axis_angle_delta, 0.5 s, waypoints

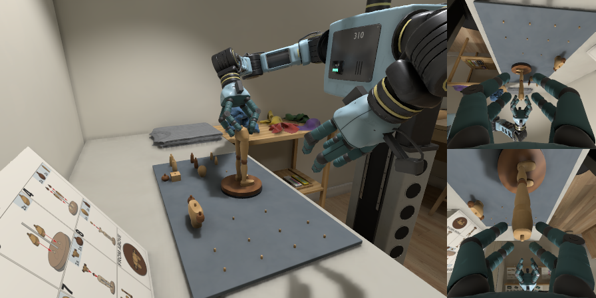R 453 38 986, -10 58 -81, -99 -17 0, 42, tips 19 -29 131, 19 30 131, -19 21 129, -19 -21 129. L 382 320 1005, 16 -65 -74, 97 24 0, 34, tips 19 25 131, 19 -26 132, -19 -25 131, -19 25 131. Base. Camera 634 685 1165, -18 -93 -34, -98 19 -2

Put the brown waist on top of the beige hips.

right position: 0.1 -0.9 0.8; rotation: -0.15 0.14 -0.98 0.5; gripper: 4.0; thumb: 0.0 0.0 0.0; index: 0.0 -0.1 0.0; middle: 0.0 0.7 0.2; ring: 0.0 -0.7 0.2
left position: 0.0 0.0 0.0; gripper: 3.4; index: 0.0 0.0 0.0; middle: 0.0 0.0 0.0; ring: 0.0 -0.1 0.0
base: 0.0 0.0 0.0
